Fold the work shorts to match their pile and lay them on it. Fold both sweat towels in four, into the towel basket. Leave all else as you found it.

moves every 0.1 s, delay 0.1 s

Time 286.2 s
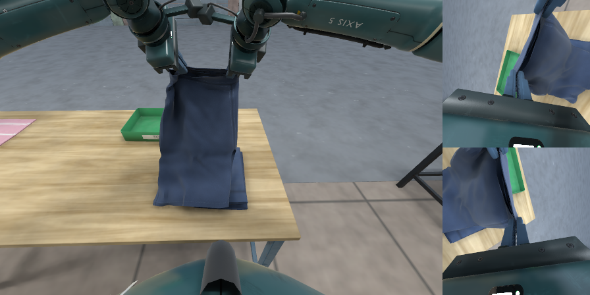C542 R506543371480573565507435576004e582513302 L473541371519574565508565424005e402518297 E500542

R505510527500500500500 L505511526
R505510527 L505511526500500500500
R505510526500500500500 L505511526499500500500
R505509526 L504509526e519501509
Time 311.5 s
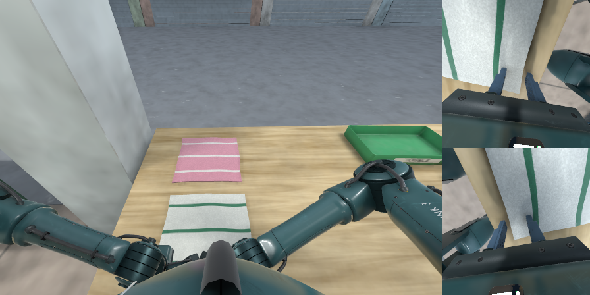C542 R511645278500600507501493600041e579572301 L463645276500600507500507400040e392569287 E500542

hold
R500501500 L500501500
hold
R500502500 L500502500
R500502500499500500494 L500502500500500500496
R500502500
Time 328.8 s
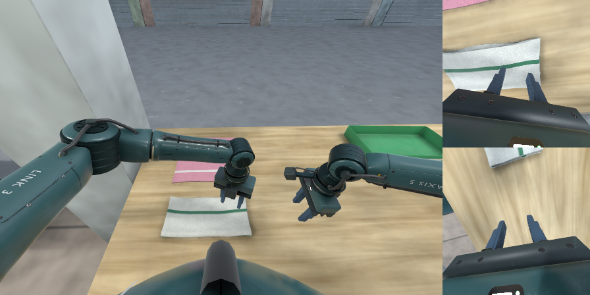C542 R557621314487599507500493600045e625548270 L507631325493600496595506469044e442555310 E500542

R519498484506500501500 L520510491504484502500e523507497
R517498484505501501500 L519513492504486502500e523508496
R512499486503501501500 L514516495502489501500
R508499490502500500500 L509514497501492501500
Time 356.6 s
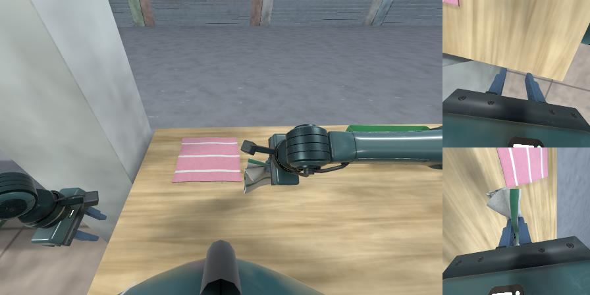C542 R534595334500583556500444583010e608543292 L417618299514598517501517401040e364542236 E500542

hold
hold
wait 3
B500498500
B500495500
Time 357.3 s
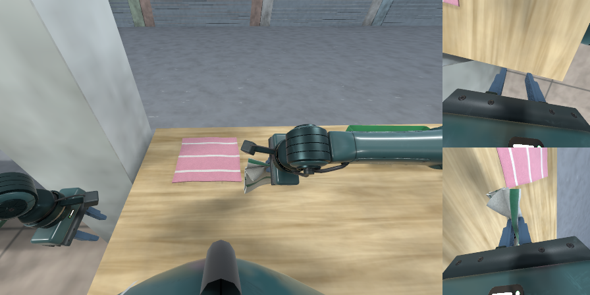C542 R534595334500583556500444583010e608543292 L418618299514598517501517401040e364542236 E500542

B500493500
R500500500501500501500 B500491500
B500490500
R500500500 B501488500
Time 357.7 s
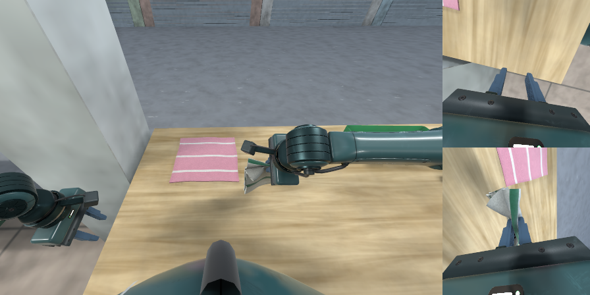C542 R534595334499583556500444583010e607543292 L418618299514598517501517401040e363542236 E500542

B501485500
B501483500
B500481500
B500480500
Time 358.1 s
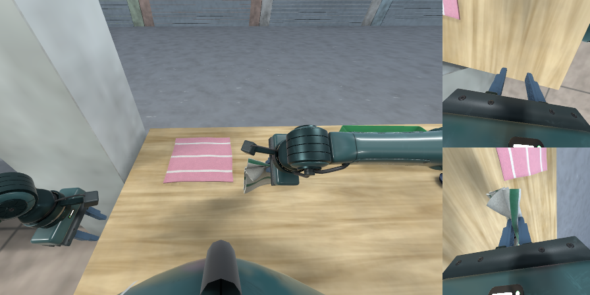C542 R534595334499583556500444583010e607543292 L417618299514598517501517401040e363542236 E500542

B500478500
B501476500
B501474500
B501473500
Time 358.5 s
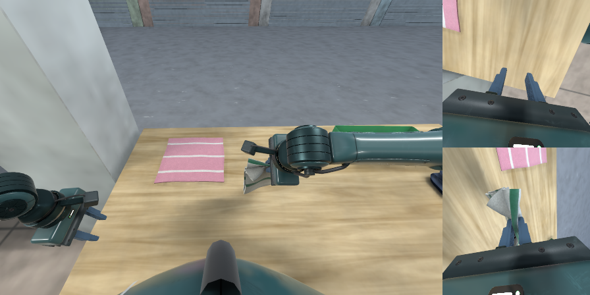C542 R534595334499583556500444583010e607543292 L418618299514598517501517401040e363542236 E500542

B501472500
B501470500
B501468500
B501467499
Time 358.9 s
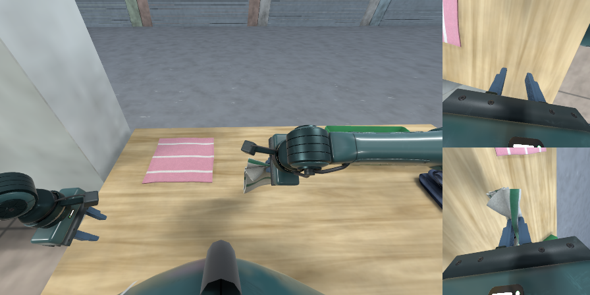C542 R534595334499583556500444583010e606543292 L418618299514598517501517401040e362542236 E500542

B501465499
B501464500
B501464500
B501463500
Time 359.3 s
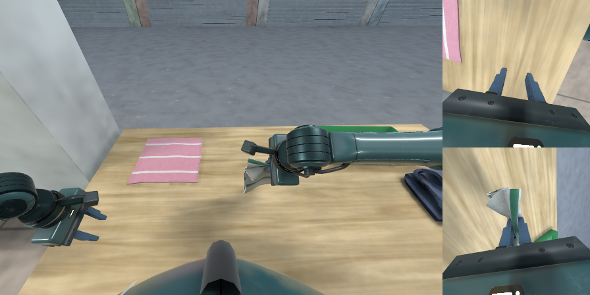C542 R534595334499583556500444583010e606543292 L417618299514598517501517401040e362542236 E500542

B501462500
B501461500
B501460500
B501459500
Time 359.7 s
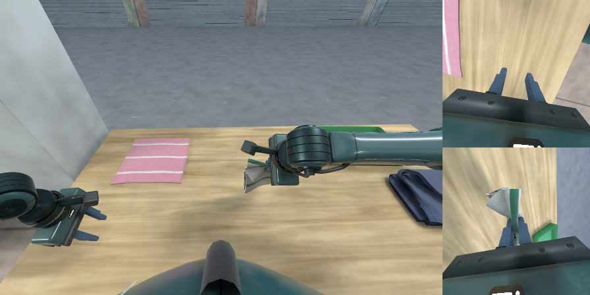C542 R534595334499583556500444583010e606543292 L418618299514598517501517401040e362542236 E500542

B501459500
B501458500
B501459500
B501459500
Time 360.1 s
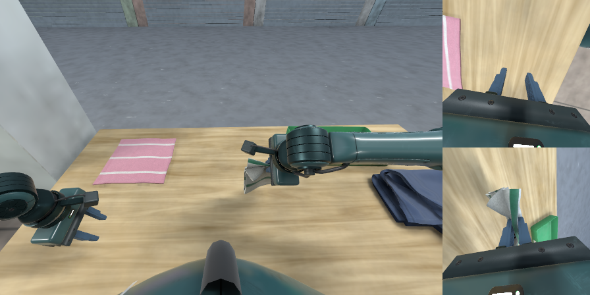C542 R534595334499583556500444583010e606543292 L417618299514598517501517401040e362542236 E500542

B501459499
B501458499
B501458500
B501458500
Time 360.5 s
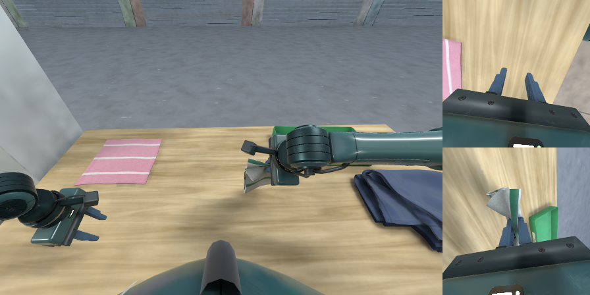C542 R534595334499583556500444583010e606543292 L418618299514598517501517401040e362542236 E500542

B501459500
B501460500
B501460500
B501460500
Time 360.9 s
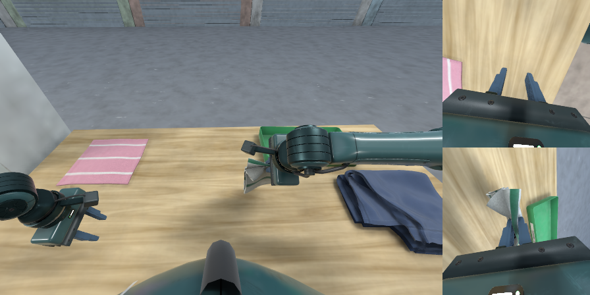C542 R534595334499583556500444583010e606543292 L418618299514598517501517401040e362542236 E500542

B501461500
B501462500
B501464500
B501464500
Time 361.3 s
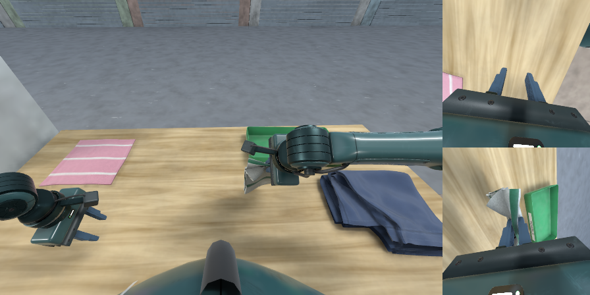C542 R534595334499583556500444583010e606543292 L417618299514598517501517401040e362542236 E500542

B501465500
B501466500
B501467500
B501469500
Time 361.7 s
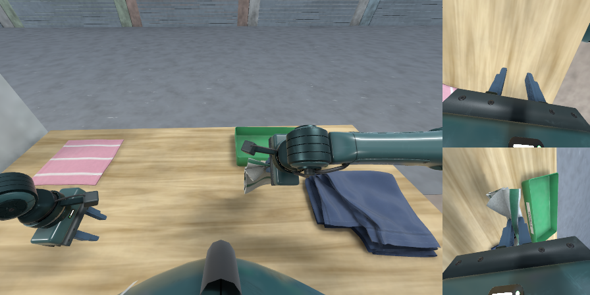C542 R534595334499583556500444583010e606543292 L417618299514598517501517401040e362542236 E500542

B501471499
B501472499
B501474500
B501475500
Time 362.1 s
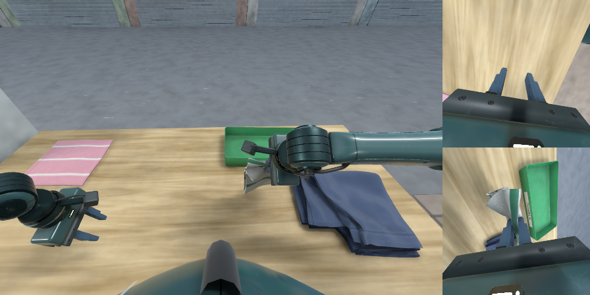C542 R534595334499583556500444583010e606543292 L417618299514598517501517401040e362542236 E500542

B501477500
B500479500
B500481500
B500482500
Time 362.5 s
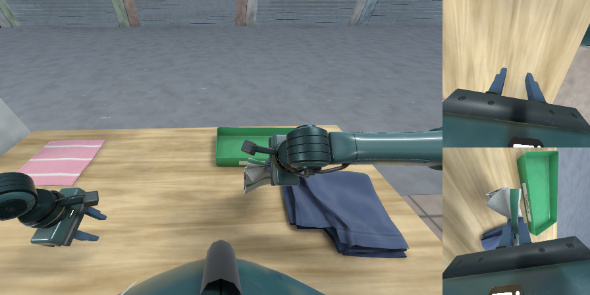C542 R534595334499583556500444583010e607543292 L417618299514598517501517401040e363542236 E500542

B501484500
B501486500
B500489500
B500491500
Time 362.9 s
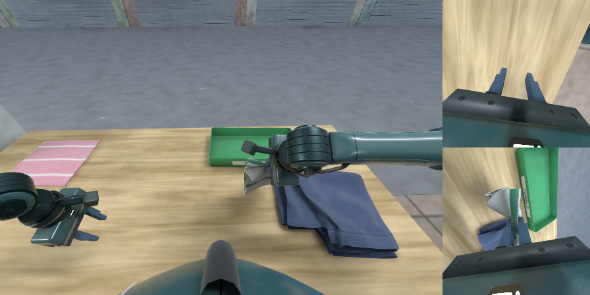C542 R534595334499583556500444583010e607543292 L417618299514598517501517401040e363542236 E500542

B500493500
B500494500
hold
hold
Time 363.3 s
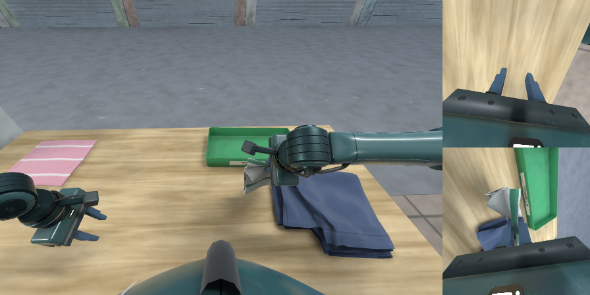C542 R534595334499583556500444583010e608543292 L417618299514598517501517401040e364542236 E500542

hold
hold
hold
hold
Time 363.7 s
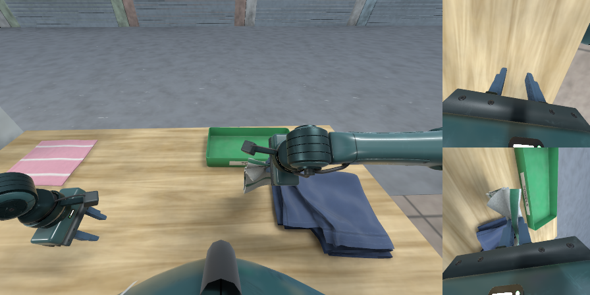C542 R534595334499583556500444583010e608543292 L418618299514598517501517401040e364542236 E500542

hold
hold
hold
hold
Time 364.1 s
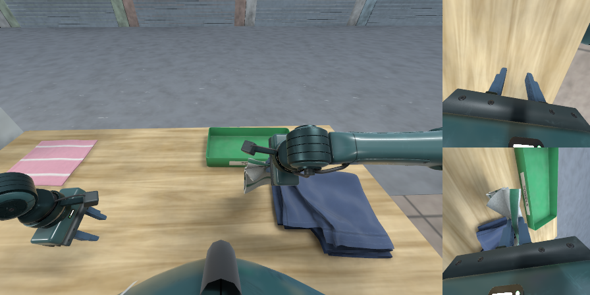C542 R534595334499583556500444583010e608543292 L417618299514598517501517401040e364542236 E500542

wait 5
R502500506501500500500
R505499513502500500500
R508499522
R509498527503500500500
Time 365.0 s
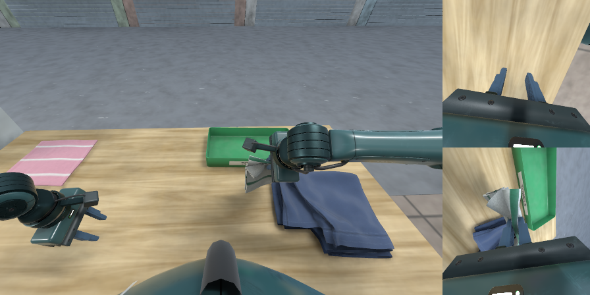C542 R535595338499582557500443582010e608543291 L417618299514598517501517401040e364542236 E500542

R509498529504500500500
R510498530504500500500
R510498531503500500500
R510499530503501500500
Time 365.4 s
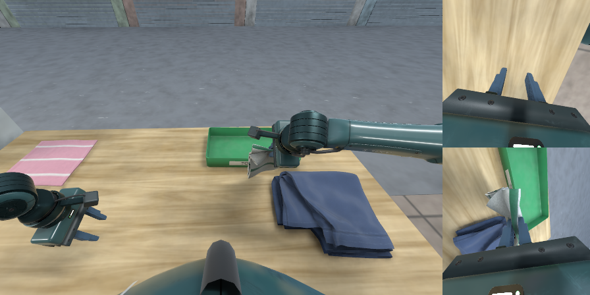C542 R539594350500580560500440580010e609544291 L417618299514598517501517401040e364542236 E500542

R510499530504501500500
R510498530504500500500
R510498530504500500500
R510499530503500500500e497497503
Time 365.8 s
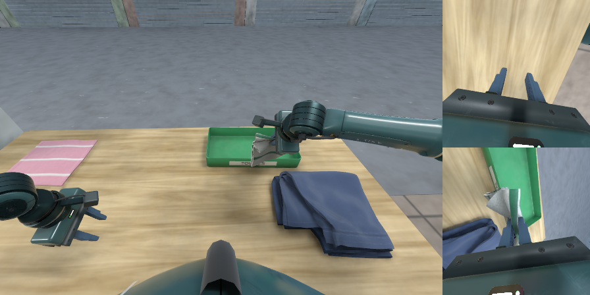C542 R544594363500578563500437578010e608544291 L417618299514598517501517401040e364542236 E500542

R509500530503500500500
R508500530503500500500
R508501530503500500500
R509501531503500500500
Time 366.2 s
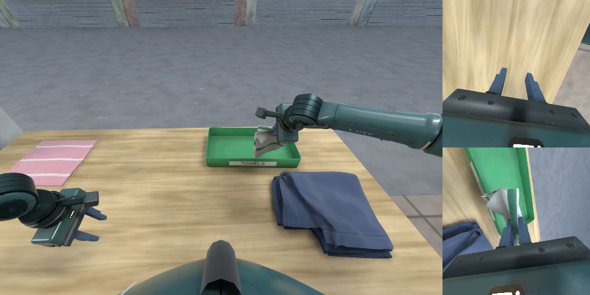C542 R548594376500576565500435576010e606544293 L417619299514598517501517401040e364542236 E500542

R508502530
R508502530503500500500
R508501530
R508501531503500500500
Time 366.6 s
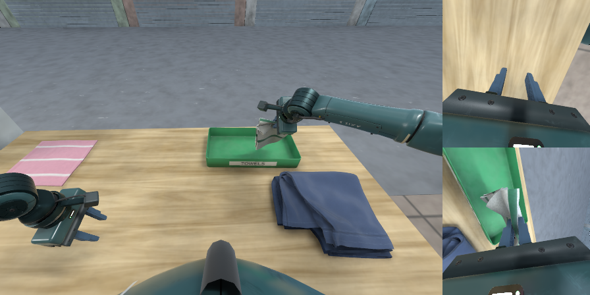C542 R551595388500574567500433574010e602545296 L418619299514598517501517401040e364542236 E500542

R507501531503500500500
R507503530503500500500
R506505529
R504508529502500500500
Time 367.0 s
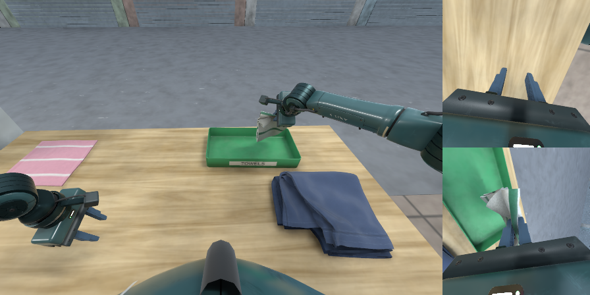C542 R555597401500573569500431573010e596547301 L417619299514598517501517401040e364542236 E500542

R502510528503500500500
R501513528
R500516526
R500518524502500500500
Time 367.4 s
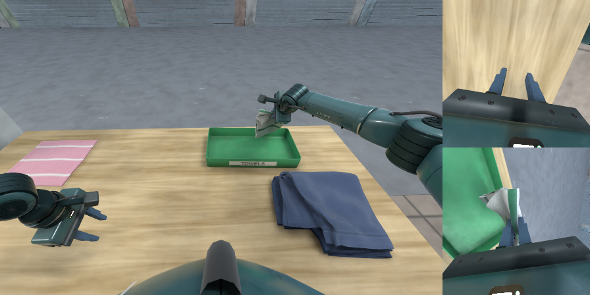C542 R556602413500571570500430571010e585550305 L417619299514598517501517401040e364542236 E500542

R500520519
R500523514
R499521509
R499516506
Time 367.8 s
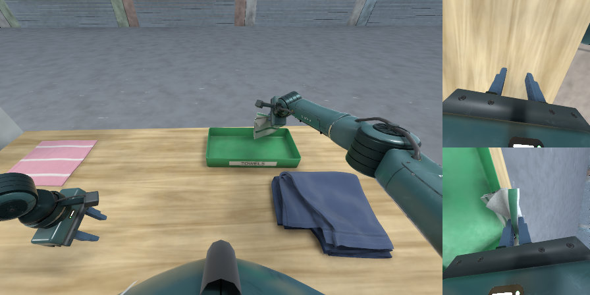C542 R556611420500571570500430571010e571556309 L417619299514598517501517401040e364542236 E500542

R500509503501501500500
hold
hold
hold
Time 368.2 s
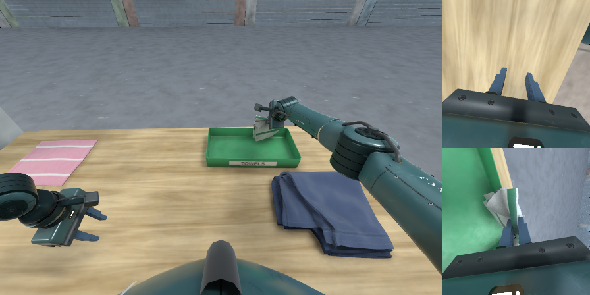C542 R555614421500571571500429571010e564558309 L417619299514598517501517401040e364542236 E500542

hold
hold
hold
hold
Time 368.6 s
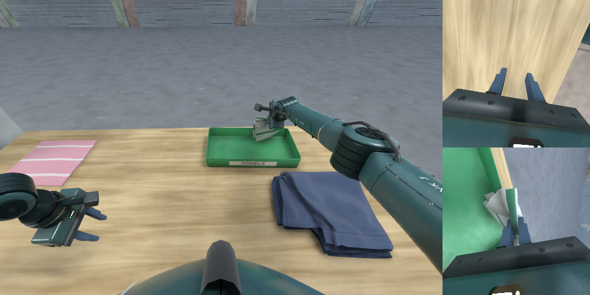C542 R555614421500571571500429571010e564558309 L417619299514598517501517401040e364542236 E500542

hold
hold
hold
hold
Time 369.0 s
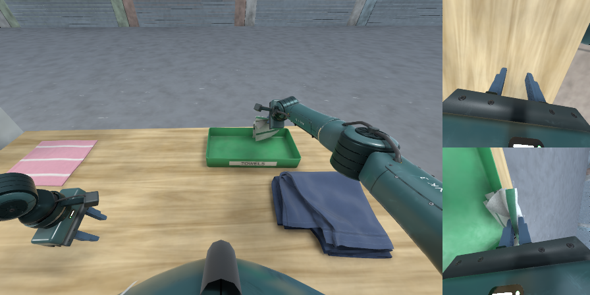C542 R555614421500571571500429571010e564558309 L417619299514598517501517401040e364542236 E500542

hold
hold
R500502497499500500500
R500505493
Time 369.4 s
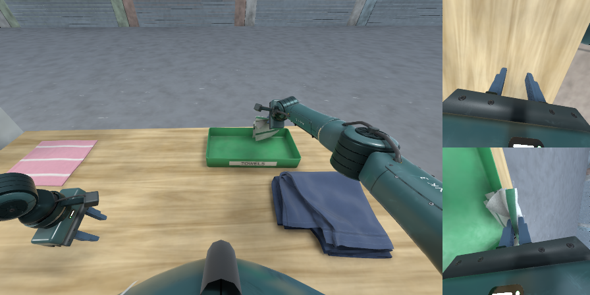C542 R555614421500571571500429571010e564558309 L417619299514598517501517401040e364542236 E500542

R501508489498500500500
R501511486496500500500
R500512485495499500500
R499513484494499500500
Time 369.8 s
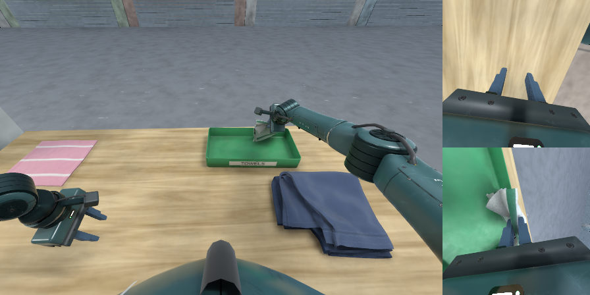C542 R556618416500574567500433574010e571559308 L417619299514598517501517401040e364542236 E500542

R500513484494500500500
R501513485494500500500
R501514485494500500500
R500513485494500500500
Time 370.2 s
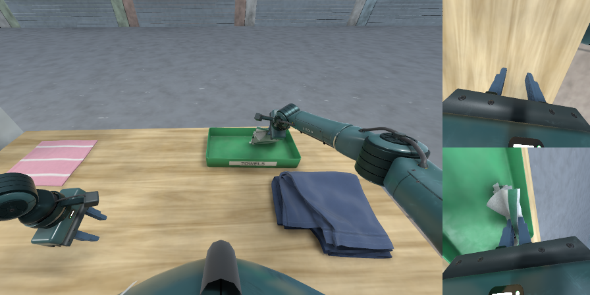C542 R556623409500579561500439579010e576559307 L417619299514598517501517401040e364542236 E500542

R499514485493500500500
R499514486492500500500
R500515487491500500500
R500515487492500500500
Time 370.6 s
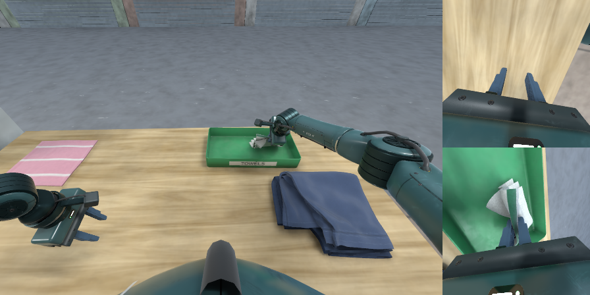C542 R556629403500585553500447585010e578561306 L417619299514598517501517401040e364542236 E500542

R500515487492500500500
R500515487492500500500
R500515489493500500500
R500516489493500500500
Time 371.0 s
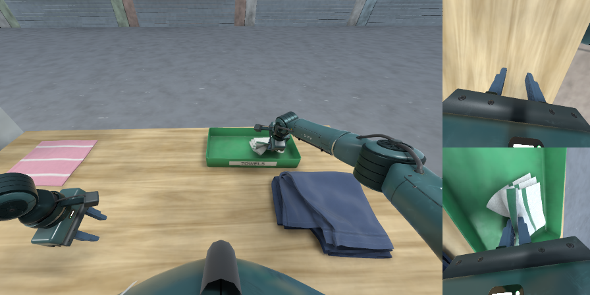C542 R555635398500590544500456590010e576563306 L417619299514598517501517401040e364542236 E500542

R500514491494500500500
R500510494496500500500
R500505497
hold
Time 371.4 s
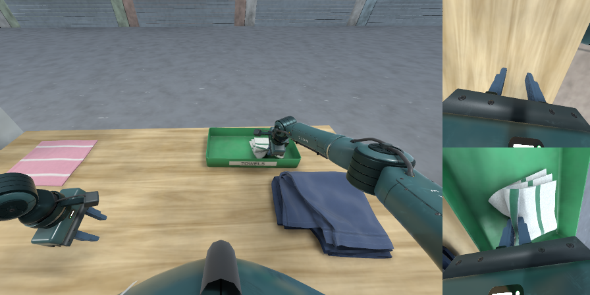C542 R556640395500593538500462593010e574565306 L417619299514598517501517401040e364542236 E500542

R500500499499500500500
hold
hold
R500502500498501500500
R500504499496501500508
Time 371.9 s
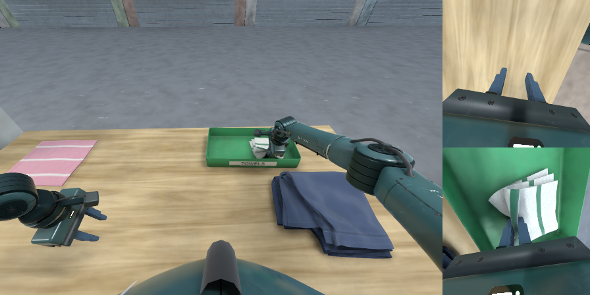C542 R556641395500593537500463593010e573565306 L417619299514598517501517401040e364542236 E500542

R499504499
R500502500499500500510
hold
hold
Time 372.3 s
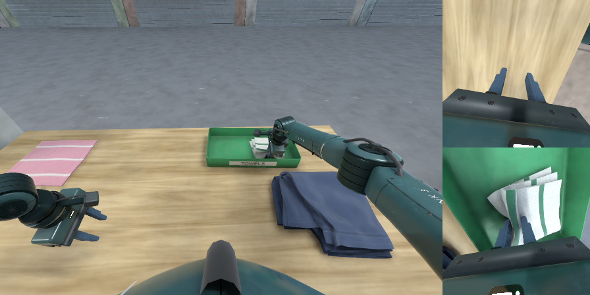C542 R556642395500594534501466594021e569566306 L417619299514598517501517401040e364542236 E500542

R500501500500500500497
hold
hold
R500500500500500500507
hold
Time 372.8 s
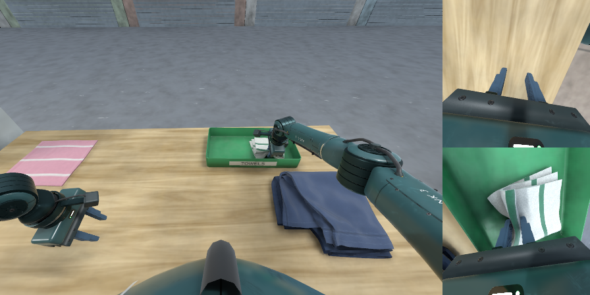C542 R555642395500594534501466594019e569566306 L417619299514598517501517401040e364542236 E500542

hold
hold
R500499500500500500506
hold
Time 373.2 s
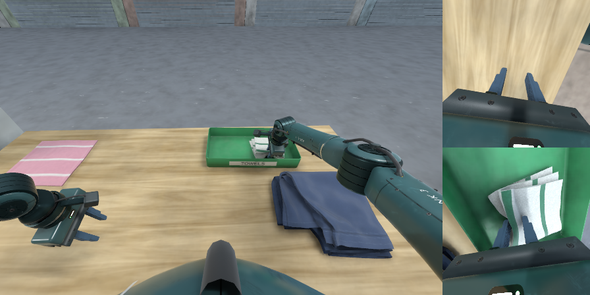C542 R555642395500594534501466594030e569566306 L417619299514598517501517401040e364542236 E500542

hold
hold
R500495500500500500503
R500489499500500500508
R501482498
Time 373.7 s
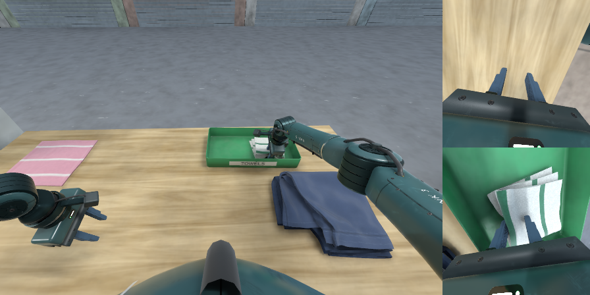C542 R555641395500594534501466594035e570565306 L417619299514598517501517401040e364542236 E500542

R501478496
R500476495
R500476495
R500476494
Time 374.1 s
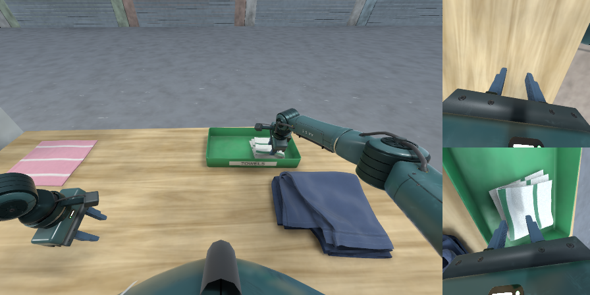C542 R556632393500594535501465594040e578561306 L417619299514598517501517401040e364542236 E500542

R500476494499500500503
R500477493
R500477492500500500500
R500479488
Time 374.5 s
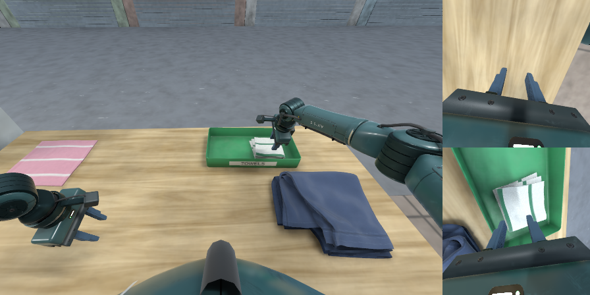C542 R555622391500594534501466594043e584555305 L417619299514598517501517401040e364542236 E500542

R500480486
R500481484
R500482485
R500485487
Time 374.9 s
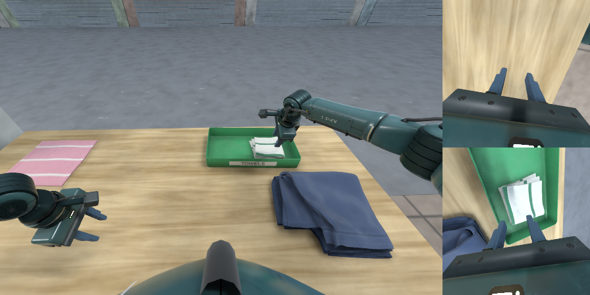C542 R555613385500594535501465594043e592551302 L417619299514598517501517401040e364542236 E500542

R500489491
R500494495
R500499498
hold
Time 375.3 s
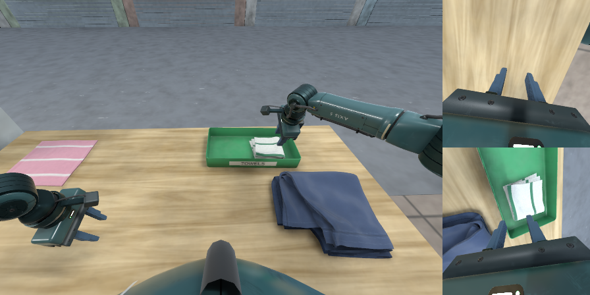C542 R555608381500594535501465594043e596548300 L417619299514598517501517401040e364542236 E500542

hold
hold
B500502500
B500504500
B500506500
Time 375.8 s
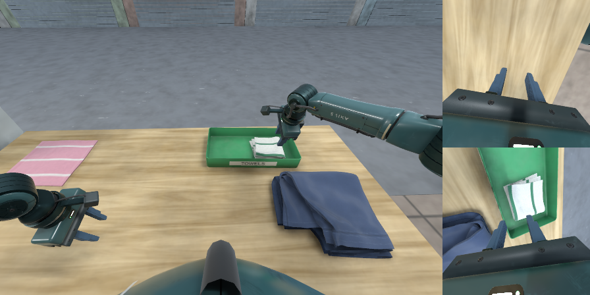C542 R555609381500594534501466594043e596548300 L417619299514598517501517401040e364542236 E500542

B500508500
B500510500
B499512500
B499514500
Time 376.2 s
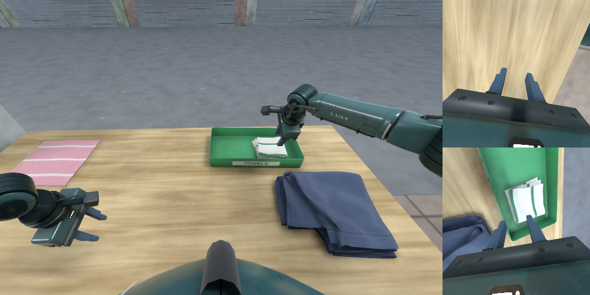C542 R555609381500594534501466594043e597548300 L417619299514598517501517401040e364542236 E500542

B500516500
B500517500
B499519500
B499521501
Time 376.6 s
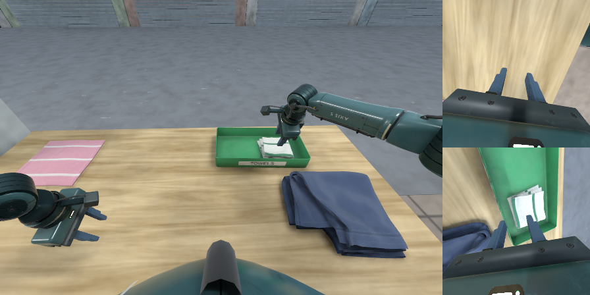C542 R555609381500594534501466594043e597548300 L417619299514598517501517401040e365542236 E500542

B499523501
B500525500
B500526500
B499528500
